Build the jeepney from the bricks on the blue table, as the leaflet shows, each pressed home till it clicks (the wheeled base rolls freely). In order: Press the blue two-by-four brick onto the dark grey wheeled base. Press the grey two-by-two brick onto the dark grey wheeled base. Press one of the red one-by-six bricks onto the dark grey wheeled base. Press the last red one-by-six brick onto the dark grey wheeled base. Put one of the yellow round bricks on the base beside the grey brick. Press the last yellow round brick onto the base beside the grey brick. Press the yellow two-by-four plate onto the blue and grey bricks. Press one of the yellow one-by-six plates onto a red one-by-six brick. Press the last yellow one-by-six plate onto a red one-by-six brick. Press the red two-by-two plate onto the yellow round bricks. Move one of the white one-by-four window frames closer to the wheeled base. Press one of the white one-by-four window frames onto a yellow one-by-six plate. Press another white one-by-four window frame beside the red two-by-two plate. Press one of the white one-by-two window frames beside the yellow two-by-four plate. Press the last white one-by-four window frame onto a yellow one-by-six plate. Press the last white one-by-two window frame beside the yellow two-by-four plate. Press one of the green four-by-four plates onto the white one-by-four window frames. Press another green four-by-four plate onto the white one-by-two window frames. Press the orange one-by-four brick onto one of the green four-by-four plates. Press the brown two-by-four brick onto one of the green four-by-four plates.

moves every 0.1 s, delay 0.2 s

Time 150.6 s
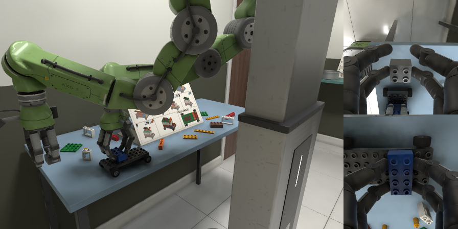C518 R455588417500600500427500432025t518479646i518521646m482521646r482479646e528516440 L415574382499600500433499574022t518519646i518481646m482479647r482521647e490530386

R501501500 Lr500465482
R500502500499500499500 Lr500464482
R500502500
R500501501
R501501501
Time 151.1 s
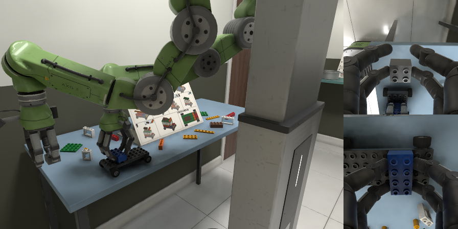C518 R454589417501600499427500432025t518479646i518521646m482521646r482479646e527515440 L415574382499600500433499574022t518519646i518481646m482480647r482521647e490530386

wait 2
Lr500464481
hold
Lm500536481
hold
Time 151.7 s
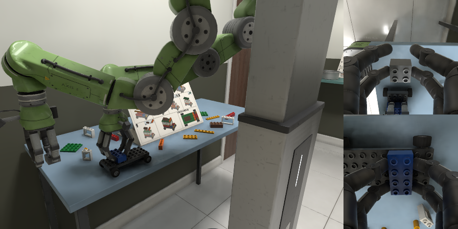C518 R454590417501600499427500432025t518479646i518521646m482521646r482479646e527515440 L415574382499600500433499574022t518519646i518481646m482479647r482520647e490530386

R501500500t500516493m500477491r500523491
R501500500500501500500
R501501500
Rt500517493m500476490
R502501500i500475489m500475490r500525490
R502502500
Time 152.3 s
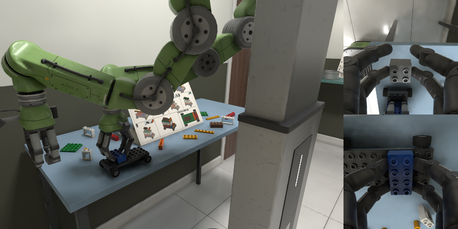C518 R454590417501600499426500432025t518479646i518521646m482521646r482479646e527515440 L415574382499600500433499574022t518519646i518481646m482479647r482520647e490530386

hold
R502503500
hold
hold
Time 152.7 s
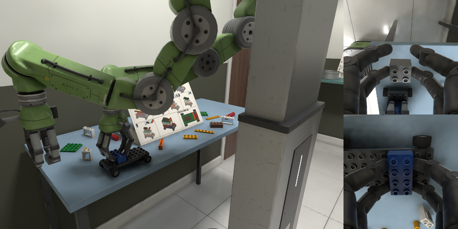C518 R454590417501600499426500432025t518479646i518521646m482521646r482479646e527515440 L415574382499600500433499574022t518519646i518481646m482479647r482520647e490530386

Rt500518493i500474489m500474489
hold
hold
R502504501
hold
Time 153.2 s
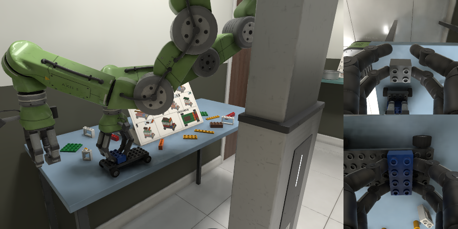C518 R454590417501600499426500432025t518479646i518521645m482521646r482479646e526515440 L415574382499600500433499574022t518519646i518481646m482479647r482520647e490530386

hold
R503505501
R503506501
hold
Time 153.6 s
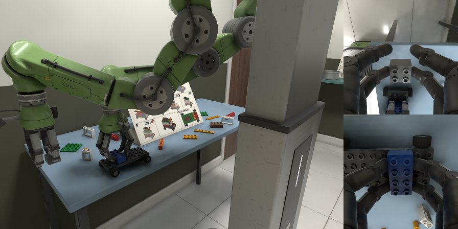C518 R454590417501600499426499432025t518479646i518521645m482521645r482479646e526515440 L415574382499600500433499574022t518519646i518481646m482479647r482520647e490530386

R503507502
hold
hold
R503507502
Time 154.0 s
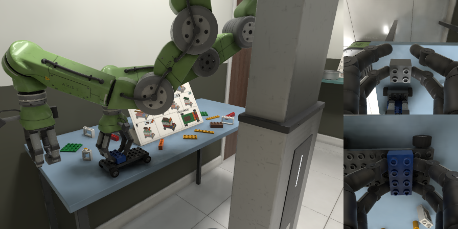C518 R454590417500600498426499432025t518479646i518521645m482520645r482479646e526515439 L415574382499600500433499574022t518519646i518481646m482479647r482520647e490530386

hold
hold
hold
R504508502
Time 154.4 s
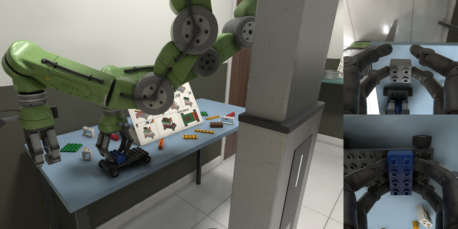C518 R454590417500600498426499432025t518479646i518521645m482520645r482479646e526515439 L415574382499600500433499574022t518519646i518481646m482479647r482520647e490530386

hold
R504509502
hold
R504510502r500526488
R504511502
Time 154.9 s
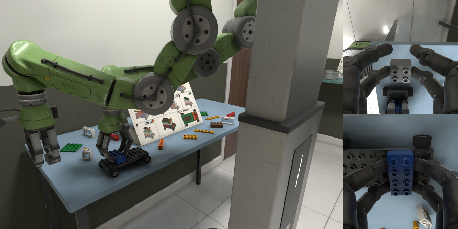C518 R454591417500600498426499432025t518479646i518520645m482520645r482479646e526515439 L415574382499600500433499574022t518519646i518481646m482479647r482520647e490530386

R504511502
R504511502i500473489m500473489r500527489
Ri500473488m500472488r500527488
R505511503t500519492r500528488
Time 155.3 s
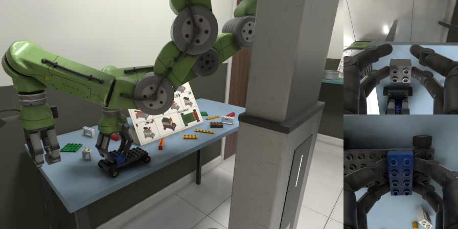C518 R453591416500600498426499432025t518480645i518521645m482521645r482480645e526515439 L415574382499600500433499574022t518519646i518481646m482479647r482520647e490530386

hold
hold
hold
Ri500471487m500471487r500529487
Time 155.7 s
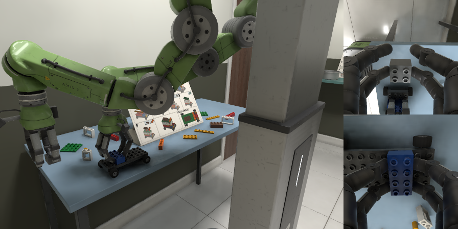C518 R453591416500600498426499432025t518480645i518521645m482521645r482480645e526515439 L415574382499600500433499574022t518519646i518481646m482479647r482520647e490530386

R505512503
hold
R505513503
R505514503t500520492i500470487m500470487r500530487
R505515503m500470486r500530486
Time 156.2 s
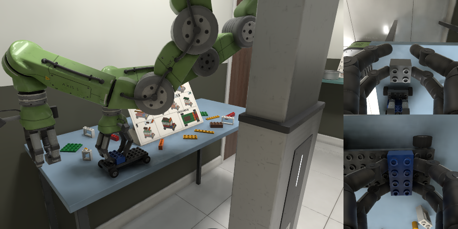C518 R453591416500600498426499432025t518480645i518521645m482521645r482480645e526515439 L415574381499600501433499574022t518519646i518481646m482479647r482520647e490530386

Ri500470486
R506516504
hold
hold
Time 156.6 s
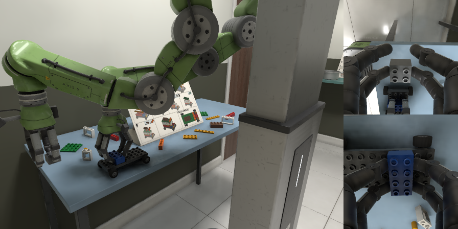C518 R453591416500600498426499432025t518480645i518521645m482521645r482480645e525514439 L415574381499600501433499574022t518519646i518481646m482479647r482520647e490530386

hold
hold
R506515504
R506514504
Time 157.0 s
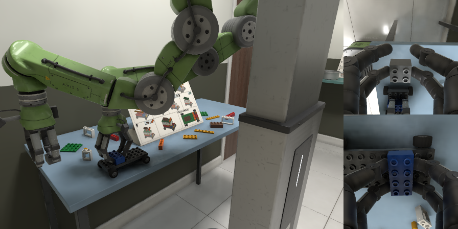C518 R453591416500600498426499432025t519480645i518521645m482521645r482480645e525514439 L415574381499600501433499574022t518519646i518481646m482479647r482520647e490530386

R506512504
R506510504
R505507503
R505504503i500471487m500471487r500529487
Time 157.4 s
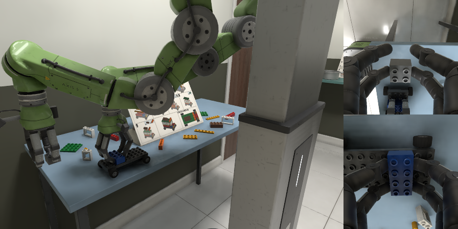C518 R453591416500600498426499432025t518480645i518521645m482521645r482480645e525515439 L415574381499600501433499574022t518519646i518481646m482479647r482520647e490530386

R504502502t500517493i500474489m500474489r500526489
R503500502t500512496i500481493m500481493r500519493
Rt500504499i500493498m500493498r500507498
Rt500500499i500501500m500501500r500501500
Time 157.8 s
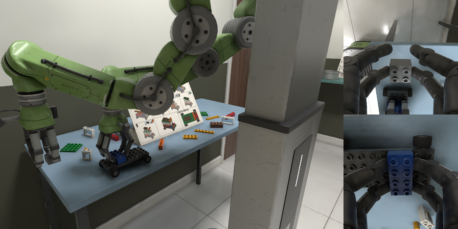C518 R454591417501600498426500432025t518479645i518521645m482521645r482479645e526515440 L415574382499600500433499574022t518519646i518481646m482479647r482520647e490530386

Rt500499500i500501500m500501500r500499500
Rt500499500i500501500m500501500r500499500
Rt500499500i500501500m500501500
hold
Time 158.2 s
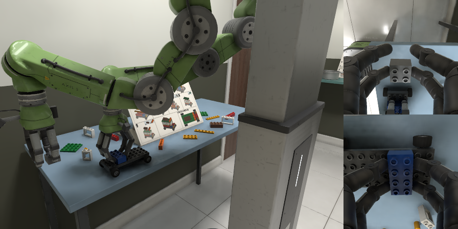C518 R454591417501600499426500433030t518477646i518523646m482523646r482477646e526515440 L415574382499600500433499574022t518519646i518481646m482479647r482520647e490530386

R502500500
R501499500
R501497500r500499500
R501496500
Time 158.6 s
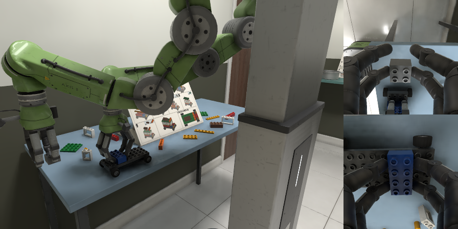C518 R454591417501600499426500433031t518477645i518524646m482523645r482477646e527515440 L415574382499600500433499574022t518519646i518481646m482479647r482520647e490530386

R501496500t500501500
hold
R501498500r500501500
hold
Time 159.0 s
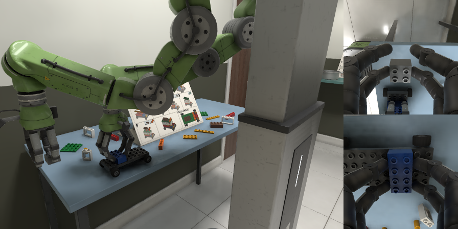C518 R454590417501600499426500433031t518477645i518524646m482524646r482476646e527515440 L415574382499600500433499574022t518519646i518481646m482479647r482520647e490530386

hold
hold
Rt500502501i500497501m500497501r500503501
hold
